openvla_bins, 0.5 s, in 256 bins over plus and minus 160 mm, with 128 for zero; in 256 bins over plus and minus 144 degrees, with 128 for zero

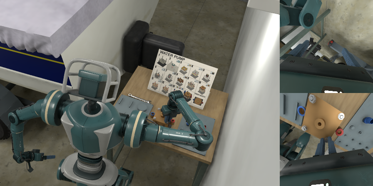R 166 164 1724, -17 70 69, 93 -11 34, 12. L -622 423 1933, 57 13 81, -82 -1 58, 110. Base. Camera 2283, 6 -69 -72

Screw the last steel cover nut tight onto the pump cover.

130 129 128 125 167 169 16 128 128 128 128 128 128 255 128 128 128
